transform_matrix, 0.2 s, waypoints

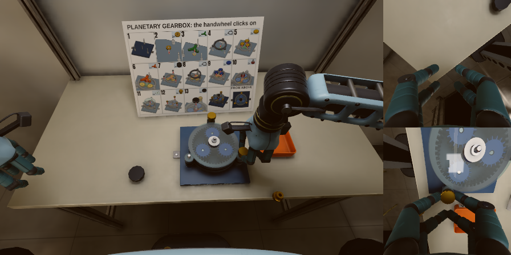R 345 -162 96, 0 0 -100, 100 0 0, 19, tips 19 -16 130, 19 19 131, -19 6 126, -19 -4 126. L 289 370 134, 0 0 -100, -65 -76 0, 28, tips 19 22 131, 19 -23 131, -19 -22 131, -19 21 131. Base. Head -1 56. Camera 124 -1 537, 56 -1 -83, -2 -100 0
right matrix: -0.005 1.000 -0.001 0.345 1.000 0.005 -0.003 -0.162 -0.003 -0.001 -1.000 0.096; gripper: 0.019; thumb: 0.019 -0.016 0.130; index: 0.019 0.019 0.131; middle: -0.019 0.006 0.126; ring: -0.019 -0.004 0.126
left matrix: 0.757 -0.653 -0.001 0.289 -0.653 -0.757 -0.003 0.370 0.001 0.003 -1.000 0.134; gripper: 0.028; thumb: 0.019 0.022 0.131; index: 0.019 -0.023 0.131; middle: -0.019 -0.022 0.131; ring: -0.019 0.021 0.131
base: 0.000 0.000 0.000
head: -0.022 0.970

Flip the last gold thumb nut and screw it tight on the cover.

right matrix: 0.619 0.785 -0.004 0.334 0.785 -0.619 -0.002 -0.157 -0.004 -0.002 -1.000 0.096; gripper: 0.004; thumb: 0.019 0.006 0.120; index: 0.019 -0.015 0.113; middle: -0.019 -0.013 0.115; ring: -0.019 0.015 0.114
left matrix: 0.757 -0.654 -0.001 0.289 -0.654 -0.757 -0.001 0.370 0.000 0.001 -1.000 0.135; gripper: 0.029; ring: -0.019 0.022 0.131
base: -0.001 0.001 -0.001
